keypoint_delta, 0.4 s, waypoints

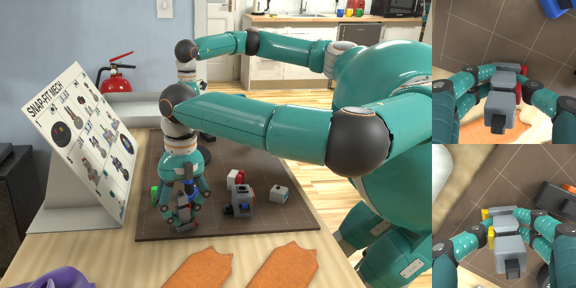R -89 429 1124, -1 100 -1, 76 0 -65, 17, tips 0 -17 144, 12 18 146, -12 18 147. L -62 433 620, 0 100 0, 90 0 45, 18, tips 0 18 144, 12 -17 146, -12 -17 146. Base. Camera 1302, 0 41 91, 100 -1 0

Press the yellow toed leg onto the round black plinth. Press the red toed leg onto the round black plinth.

R499461495513500491489500508t500528485i500475489m500475489 L500500500487500493513499507t500473486i500524489m500523490
